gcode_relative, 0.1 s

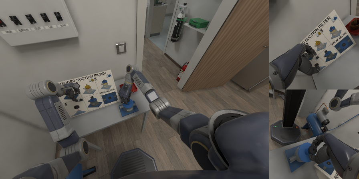R 496 -60 142, 0 -1 -100, -72 69 -1, 30, tips 15 24 124, 24 69 126, 7 68 125, -10 40 66, -21 39 59. L 522 250 266, 0 0 -100, -100 0 0, 44, tips 15 -18 124, 23 -76 125, 6 -77 125, -10 -41 66, -21 -39 59. Base. Camera 108 -17 750, 61 -16 -78, -25 -97 0

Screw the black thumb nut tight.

T1 G91 G1 X-0.1 Y0.3 Z0.6 A0.0 B0.2 C-11.9 S12.4
T1 M100 (thumb) 0.9 6.1 -2.3
T1 M100 (index) -1.0 -3.2 -1.0
T1 M100 (middle) 0.0 -3.4 -1.5
T1 M100 (little) 1.0 0.0 -0.2
T2 G91 G1 X0.0 Y-0.5 Z0.1
